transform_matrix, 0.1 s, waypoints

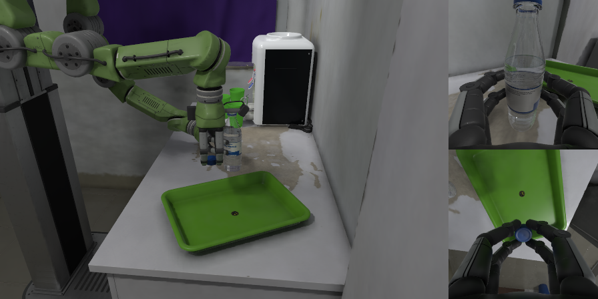R 556 -249 179, -1 0 -100, 20 -98 0, 7, tips 19 -10 147, 18 12 147, -18 11 147, -18 -11 147. L 583 25 95, 84 -53 -9, -53 -85 0, 52, tips 18 35 146, 18 -33 146, -18 -34 146, -18 34 146. Camera 670 -964 551, -10 89 -43, 99 11 -1
right matrix: 0.981 0.196 -0.006 0.556 0.196 -0.981 0.004 -0.249 -0.005 -0.005 -1.000 0.179; gripper: 0.007; thumb: 0.019 -0.010 0.147; index: 0.018 0.012 0.147; middle: -0.018 0.011 0.147; ring: -0.018 -0.011 0.147
left matrix: 0.076 -0.532 0.844 0.583 -0.046 -0.847 -0.530 0.025 0.996 0.002 -0.088 0.095; gripper: 0.052; thumb: 0.018 0.035 0.146; index: 0.018 -0.033 0.146; middle: -0.018 -0.034 0.146; ring: -0.018 0.034 0.146

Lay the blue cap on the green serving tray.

right matrix: 0.993 0.117 -0.007 0.554 0.117 -0.993 0.006 -0.268 -0.006 -0.007 -1.000 0.151; gripper: 0.000; thumb: 0.018 -0.007 0.145; index: 0.018 0.008 0.145; middle: -0.018 0.008 0.146; ring: -0.018 -0.007 0.146
left matrix: 0.074 -0.526 0.848 0.583 -0.044 -0.851 -0.524 0.025 0.996 0.001 -0.086 0.095; gripper: 0.038; thumb: 0.018 0.014 0.141; index: 0.018 -0.002 0.137; middle: -0.018 -0.003 0.137; ring: -0.018 0.002 0.136
